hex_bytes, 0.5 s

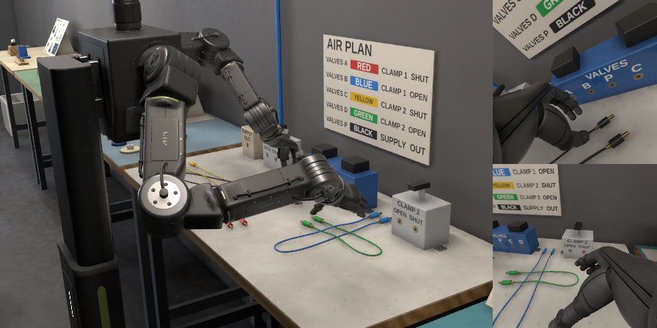R 170 535 1268, -20 76 61, 95 0 30, 81, tips 13 -10 103, 18 89 104, 3 90 105, -11 90 102, -24 88 86. L 100 594 1705, 8 99 -7, -61 0 -80, 24, tips 13 -21 104, 20 -58 106, 5 -58 105, -8 -34 56, -17 -33 50. Base. Camera 688, -1 32 95, 100 5 0

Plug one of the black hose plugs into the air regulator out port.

80080080080080080000080080080080080080080080080080080080080080080082F6F29EA800800800B25800800800800800800800800800800800800800800800800800800
